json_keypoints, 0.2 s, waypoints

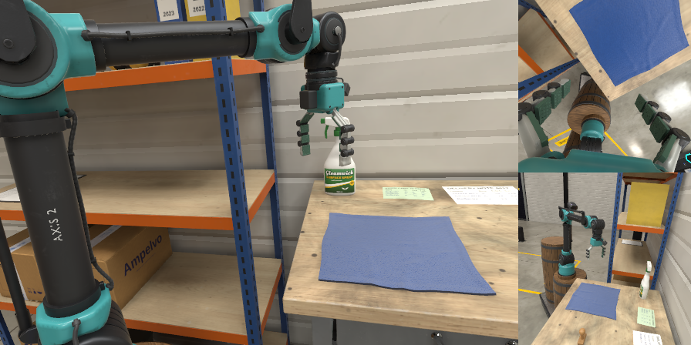R 728 -18 1137, -1 -1 -100, 0 -100 1, 116. Camera 281 -532 1333, 46 84 -30, 86 -50 -9
{"arm": {"points": [729.0, -16.8, 1256.7, 728.0, 50.4, 1136.3, 728.1, -85.6, 1137.1]}}

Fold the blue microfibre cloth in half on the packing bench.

{"arm": {"points": [735.4, -13.5, 1254.7, 735.3, 54.6, 1134.7, 735.3, -81.4, 1134.7]}}
